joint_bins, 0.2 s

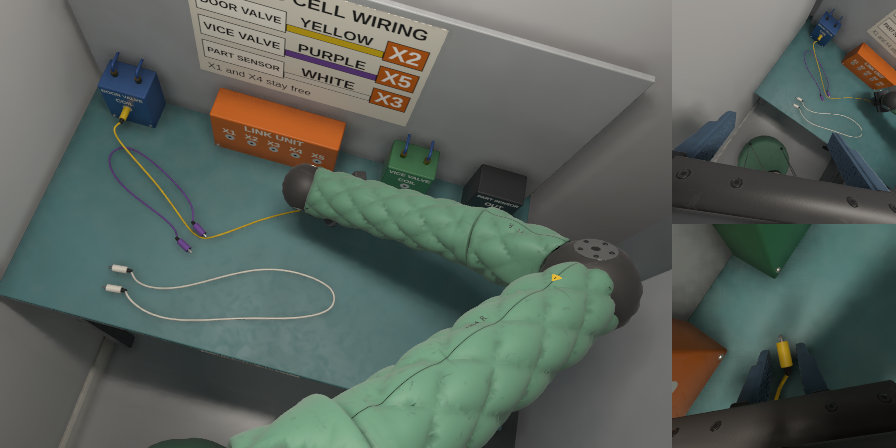R joints -8 77 -32 107 36 -73 128, 467 -692 16, 1 -46 -89, -100 -3 0, 30. L joints 170 -5 -146 145 30 -2 -16, 466 -29 528, 36 -24 -90, -36 -93 11, 110. Torso joints 935. Camera 132 -349 1106, 25 -27 -93, -49 -87 12

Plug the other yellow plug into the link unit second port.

128 128 128 128 128 129 128 0 128 128 128 128 128 128 128 255 128
